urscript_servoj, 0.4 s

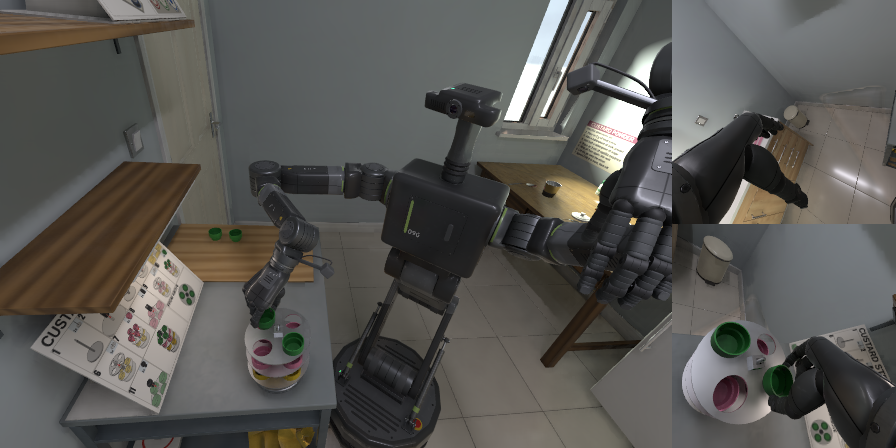R joints 89 55 -87 117 52 -81 60, 484 -238 170, 0 -17 -98, 100 2 0, 28, tips 15 16 124, 15 74 125, 6 45 63, -10 43 56, -22 42 51. L joints 131 40 -67 81 88 -115 40, 421 245 579, 0 0 -100, -100 0 0, 96, tips 15 12 123, 21 -106 124, 4 -106 125, -13 -107 122, -28 -104 102. Torso joints 326. Base. Camera 823 132 783, -72 -42 -56, -55 83 9
servoj([1.5490, 0.9581, -1.5263, 2.0476, 0.9089, -1.4183, 1.0532]) # right
rq_move(180) # right
set_thumb([0.015, 0.016, 0.124]) # right
set_index([0.015, 0.074, 0.125]) # right
set_middle([0.006, 0.045, 0.063]) # right
set_ring([-0.010, 0.043, 0.056]) # right
set_little([-0.022, 0.042, 0.051]) # right
servoj([2.2821, 0.7047, -1.1699, 1.4050, 1.5302, -1.9996, 0.6945]) # left
rq_move(0) # left
set_thumb([0.015, 0.012, 0.123]) # left
set_index([0.021, -0.106, 0.124]) # left
set_middle([0.004, -0.106, 0.125]) # left
set_ring([-0.013, -0.107, 0.122]) # left
set_little([-0.028, -0.104, 0.102]) # left
set_torso([0.326])
set_base([0.000, 0.000, 0.0000])

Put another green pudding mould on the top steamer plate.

servoj([1.5336, 0.9591, -1.5320, 2.0482, 0.8909, -1.4066, 1.0611]) # right
rq_move(182) # right
set_thumb([0.015, 0.015, 0.124]) # right
set_index([0.015, 0.075, 0.125]) # right
set_middle([0.006, 0.044, 0.063]) # right
set_little([-0.022, 0.042, 0.050]) # right
set_base([0.000, 0.000, 0.0001])
